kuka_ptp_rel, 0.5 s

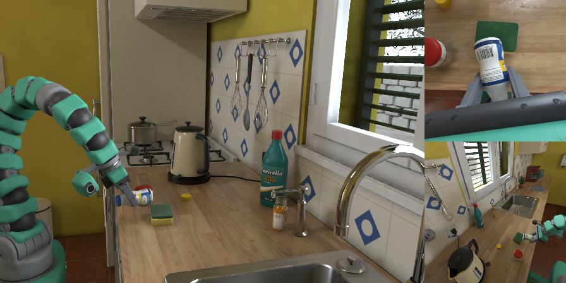R joints 38 -8 -15 33 54 23 103, 360 -97 76, 46 7 -89, 22 -98 3, 44. Torso joints 133. Camera 291 -1172 496, 28 94 -22, 96 -28 3

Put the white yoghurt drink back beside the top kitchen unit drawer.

PTP_REL {A1 -2.66, A2 2.96, A3 3.24, A4 -5.97, A5 -9.67, A6 1.66, A7 -19.37}
GRIP(34.1)
